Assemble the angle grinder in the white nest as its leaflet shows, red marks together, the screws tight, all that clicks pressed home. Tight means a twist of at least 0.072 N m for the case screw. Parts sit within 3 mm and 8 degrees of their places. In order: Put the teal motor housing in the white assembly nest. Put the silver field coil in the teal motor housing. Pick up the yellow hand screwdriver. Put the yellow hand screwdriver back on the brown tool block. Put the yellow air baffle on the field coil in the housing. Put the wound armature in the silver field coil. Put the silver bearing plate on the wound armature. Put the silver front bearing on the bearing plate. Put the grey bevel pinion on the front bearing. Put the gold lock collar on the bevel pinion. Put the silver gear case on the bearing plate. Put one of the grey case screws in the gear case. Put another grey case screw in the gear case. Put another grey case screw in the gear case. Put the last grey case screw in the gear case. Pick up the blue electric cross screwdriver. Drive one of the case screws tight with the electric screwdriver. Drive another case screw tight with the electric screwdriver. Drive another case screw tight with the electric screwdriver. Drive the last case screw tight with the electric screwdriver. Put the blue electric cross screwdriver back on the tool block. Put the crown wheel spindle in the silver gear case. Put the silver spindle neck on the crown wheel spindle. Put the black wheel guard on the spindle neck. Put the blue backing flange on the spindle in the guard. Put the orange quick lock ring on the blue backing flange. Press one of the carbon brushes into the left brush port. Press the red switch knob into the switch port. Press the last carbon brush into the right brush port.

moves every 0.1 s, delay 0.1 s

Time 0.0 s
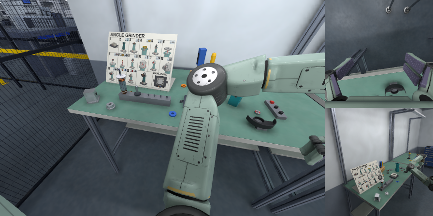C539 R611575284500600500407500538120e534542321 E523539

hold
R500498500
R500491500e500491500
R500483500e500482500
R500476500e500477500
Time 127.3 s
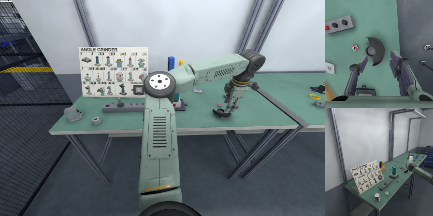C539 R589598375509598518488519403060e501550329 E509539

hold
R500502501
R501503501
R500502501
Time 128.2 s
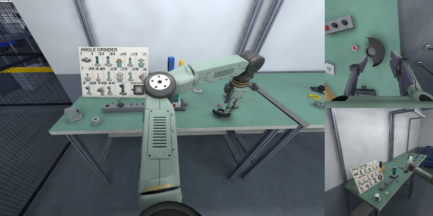C539 R589599375510598518488519403060e501551329 E509539

B519505500
B530508500
R500502502499500500500 B539511500
B547514500
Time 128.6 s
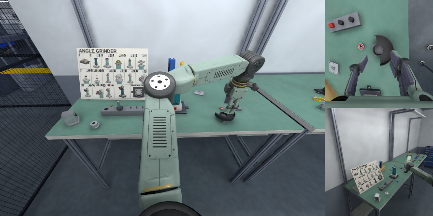C539 R589599375509598518488519403060e501551330 E509539

B553516500
R500500500 B558517500
B562518500
B565519501
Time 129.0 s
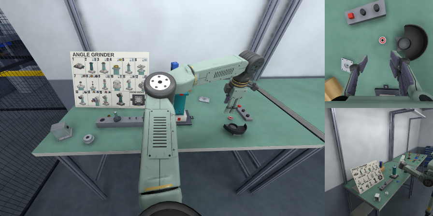C539 R589599375510598518488519403060e502551326 E509539

B565519501
B563518500
B560517500
B556516500
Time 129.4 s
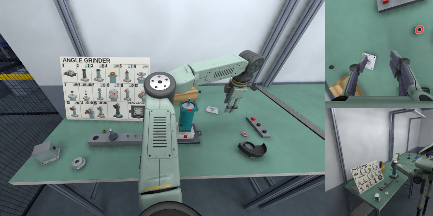C539 R589599375510598518488519403060e502551326 E509539

B549514500
B542512500
B534510500
B525508500
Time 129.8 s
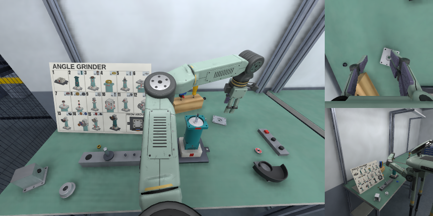C539 R589599375510598518488519403060e501551329 E509539

B516505500
hold
hold
hold
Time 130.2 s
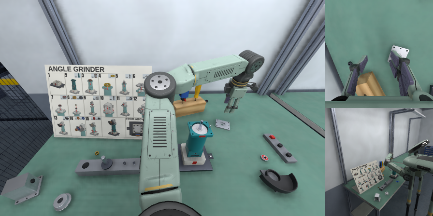C539 R589599375510598518488519403060e501551329 E509539

hold
hold
R497504492497504502518
R493509483494509505500
